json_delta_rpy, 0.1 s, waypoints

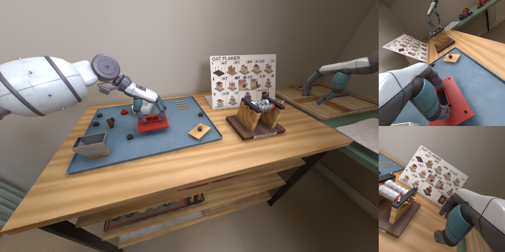R 704 -590 166, 11 5 -99, 99 11 11, 45, tips 22 25 153, 29 90 155, 6 91 154. L 767 114 62, 1 -2 -100, -19 98 -2, 53, tips 22 -21 153, 30 -94 154, 6 -94 154. Camera 264 -9 401, 78 -8 -62, -11 -99 0

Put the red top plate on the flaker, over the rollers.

{"right": {"position": {"x": -0.7, "y": -0.3, "z": 0.4}, "thumb": {"thumb_x": 0.1, "thumb_y": -0.7, "thumb_z": 0.1}}, "left": {"position": {"x": 0.3, "y": -3.2, "z": 11.0}, "rotation": {"roll": 0.0, "pitch": -0.1, "yaw": 0.0}, "grip": 0.32, "thumb": {"thumb_x": 1.0, "thumb_y": -18.7, "thumb_z": -3.1}, "index": {"index_x": -0.2, "index_y": 12.4, "index_z": -2.0}, "middle": {"middle_x": 0.1, "middle_y": 7.5, "middle_z": -1.8}}}
